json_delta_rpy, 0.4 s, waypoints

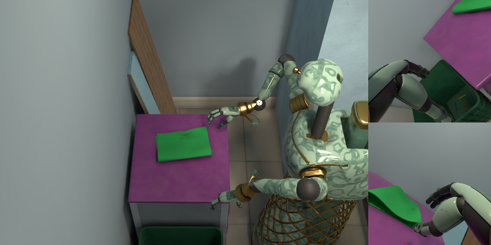R 408 -200 811, 65 28 -71, 74 0 67, 43, tips 12 12 104, 18 68 105, 3 68 105. L 373 190 827, 0 0 -100, -100 0 0, 81, tips 13 10 103, 18 -89 104, 3 -90 105. Camera 472 1036 2456, 3 -60 -80, -100 -2 -2

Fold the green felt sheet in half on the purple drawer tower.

{"right": {"position": {"x": 1.3, "y": 0.5, "z": -1.7}, "rotation": {"roll": -0.8, "pitch": 0.0, "yaw": 0.1}, "grip": 0.49, "thumb": {"thumb_x": 0.0, "thumb_y": 3.5, "thumb_z": 0.0}, "index": {"index_x": 0.0, "index_y": -3.6, "index_z": 0.0}, "middle": {"middle_x": 0.0, "middle_y": -3.6, "middle_z": 0.0}}, "left": {"position": {"x": 1.0, "y": 0.3, "z": -0.4}}}
